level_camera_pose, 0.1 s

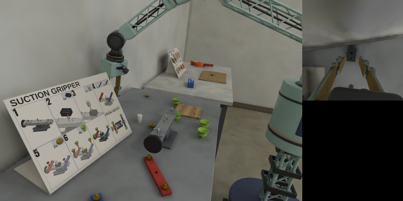R -200 442 1042, -12 99 9, 59 -1 81, 58. Base. Camera 500, 2 38 92, 100 -6 0
R450610511488599509559499581058 B500500500

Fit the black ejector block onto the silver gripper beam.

R449611510488599508555500583058
